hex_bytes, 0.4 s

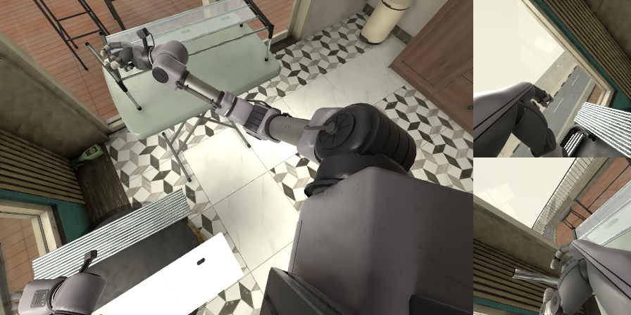R -405 449 487, -89 4 -46, -44 24 87, 22, tips 16 21 108, 23 72 109, 5 44 70, -11 40 63, -27 39 56. L -510 648 -140, -38 91 -16, 92 39 2, 96, tips 15 12 123, 26 -105 124, 5 -106 125, -16 -106 122, -40 -102 103. Camera 1464, 0 93 36, 100 0 0

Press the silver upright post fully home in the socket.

8CA7C96EE7F8758764B4B8048077EF8058117F78007FF8218038028128037F5810800800800800800800000800800800800800800800800800800800800800800800
